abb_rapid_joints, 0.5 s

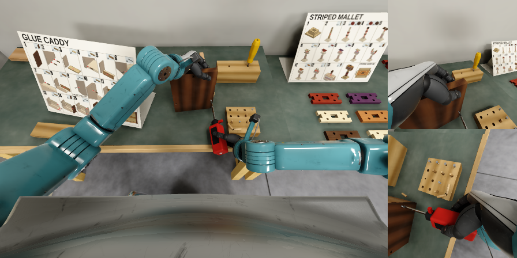R joints 48 43 -96 124 9 -69 -152, 375 -95 859, 57 68 -46, 7 -60 -79, 36, tips 15 20 124, 19 70 125, 4 71 125. L joints 41 11 -44 93 27 -59 66, 543 -47 989, 1 -67 -74, -100 -4 2, 11, tips 17 -35 124, 21 -62 125, 4 -61 125. Torso joints 372. Base. Head 0 62. Camera 110 0 1410, 47 0 -88, 0 -100 0
T_ROB_R: MoveAbsJ [48.4,43.2,-96.1,123.6,8.7,-69.4,-151.6], vmax, fine, tool0;
T_ROB_R: g_MoveTo 35.8;
T_ROB_R: Set_thumb [15.3,19.9,124.4];
T_ROB_R: Set_index [19.1,70.2,125.4];
T_ROB_R: Set_middle [4.3,71.2,125.3];
T_ROB_L: MoveAbsJ [41.4,11.1,-43.8,92.9,27.3,-58.8,65.8], vmax, fine, tool0;
T_ROB_L: g_MoveTo 11.0;
T_ROB_L: Set_thumb [17.0,-35.4,123.6];
T_ROB_L: Set_index [20.5,-61.6,124.7];
T_ROB_L: Set_middle [3.8,-61.3,125.1];
Set_torso [372.3];
Set_base [0.0,0.0,0.0];
Set_head [-0.1,61.9];

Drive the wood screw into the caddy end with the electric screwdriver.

T_ROB_R: MoveAbsJ [47.5,46.1,-94.7,122.8,8.7,-60.7,-149.5], vmax, fine, tool0;
T_ROB_R: g_MoveTo 20.6;
T_ROB_R: Set_thumb [23.1,54.0,113.3];
T_ROB_R: Set_index [19.6,46.8,118.1];
T_ROB_R: Set_middle [5.0,58.7,121.4];
T_ROB_L: MoveAbsJ [41.1,10.8,-44.3,91.7,27.6,-58.9,65.6], vmax, fine, tool0;
T_ROB_L: g_MoveTo 0.0;
T_ROB_L: Set_thumb [22.1,-78.2,97.6];
T_ROB_L: Set_index [19.8,-31.9,109.6];
T_ROB_L: Set_middle [5.2,-43.9,116.8];
Set_base [0.0,0.1,0.0];
